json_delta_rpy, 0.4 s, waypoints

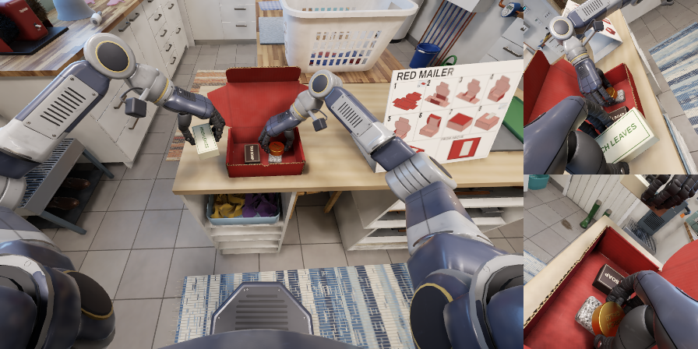R 557 -51 946, 0 0 -100, -5 100 0, 46, tips 15 16 125, 20 76 125, 5 79 126, -13 72 121, -28 90 109. L 485 148 1064, 0 0 -100, -30 95 0, 44, tips 16 -14 124, 21 -74 125, 4 -73 125, -13 -72 122, -28 -70 110. Base. Head 0 54. Camera 107 0 1427, 58 0 -81, 0 -100 0

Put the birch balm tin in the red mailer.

{"right": {"position": {"x": -0.2, "y": 0.6, "z": -3.8}, "rotation": {"roll": 0.0, "pitch": -0.1, "yaw": 0.0}, "grip": 0.33, "thumb": {"thumb_x": 1.0, "thumb_y": 13.0, "thumb_z": -2.0}, "index": {"index_x": -0.2, "index_y": -6.5, "index_z": -0.6}, "middle": {"middle_x": 0.2, "middle_y": -5.6, "middle_z": -1.2}, "ring": {"ring_x": 0.3, "ring_y": -2.0, "ring_z": -0.6}, "little": {"little_x": 0.0, "little_y": 0.1, "little_z": 0.1}}, "left": {"position": {"x": 0.3, "y": 0.3, "z": -0.1}, "grip": 0.31, "thumb": {"thumb_x": -0.3, "thumb_y": -18.9, "thumb_z": -3.0}, "index": {"index_x": -0.9, "index_y": 8.0, "index_z": -1.4}, "middle": {"middle_x": 0.7, "middle_y": 8.1, "middle_z": -3.1}, "ring": {"ring_x": 0.4, "ring_y": 1.9, "ring_z": 0.1}, "little": {"little_x": 0.1, "little_y": 0.3, "little_z": 0.0}}, "base": {"forward": -0.1, "left": 0.0, "turn_left": 0.0}}
